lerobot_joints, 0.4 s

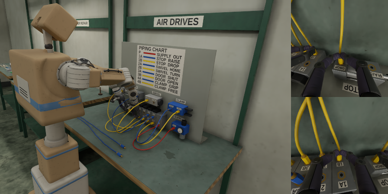R joints 85 -6 -124 42 -45 8 61, 560 -82 51, 33 13 -94, 2 99 14, 0, tips 0 -8 146, 0 8 147. L joints 85 -6 -119 43 -42 9 60, 558 34 71, 32 -26 -91, 4 97 -26, 0, tips 0 9 147, 0 -5 147. Torso joints 593. Base. Camera -341 -999 631, 70 64 -31, 69 -72 6
{"right_j1.pos": 84.5, "right_j2.pos": -6.1, "right_j3.pos": -123.7, "right_j4.pos": 41.7, "right_j5.pos": -45.0, "right_j6.pos": 7.9, "right_j7.pos": 61.0, "right_grip.pos": 0, "right_thumb_x.pos": 0.0, "right_thumb_y.pos": -7.8, "right_thumb_z.pos": 146.2, "right_index_x.pos": 0.0, "right_index_y.pos": 7.8, "right_index_z.pos": 147.1, "left_j1.pos": 85.1, "left_j2.pos": -6.2, "left_j3.pos": -119.0, "left_j4.pos": 43.2, "left_j5.pos": -42.3, "left_j6.pos": 8.9, "left_j7.pos": 59.7, "left_grip.pos": 0, "left_thumb_x.pos": 0.0, "left_thumb_y.pos": 9.0, "left_thumb_z.pos": 146.8, "left_index_x.pos": 0.0, "left_index_y.pos": -5.1, "left_index_z.pos": 146.6, "t1.pos": 592.7, "forward.pos": 0.0, "left.pos": 0.0, "turn_left.pos": 0.0}

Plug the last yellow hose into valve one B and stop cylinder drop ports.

{"right_j1.pos": 85.2, "right_j2.pos": -4.6, "right_j3.pos": -122.6, "right_j4.pos": 45.8, "right_j5.pos": -44.9, "right_j6.pos": 4.5, "right_j7.pos": 62.2, "right_grip.pos": 11, "right_thumb_x.pos": 0.0, "right_thumb_y.pos": -16.5, "right_thumb_z.pos": 146.1, "right_index_x.pos": 0.0, "right_index_y.pos": 15.7, "right_index_z.pos": 146.9, "left_j1.pos": 85.7, "left_j2.pos": -4.2, "left_j3.pos": -117.9, "left_j4.pos": 47.8, "left_j5.pos": -42.0, "left_j6.pos": 5.1, "left_j7.pos": 60.8, "left_grip.pos": 11, "left_thumb_x.pos": 0.0, "left_thumb_y.pos": 16.2, "left_thumb_z.pos": 145.9, "left_index_x.pos": 0.0, "left_index_y.pos": -16.3, "left_index_z.pos": 146.4, "t1.pos": 592.8, "forward.pos": 0.3, "left.pos": 0.0, "turn_left.pos": 0.0}
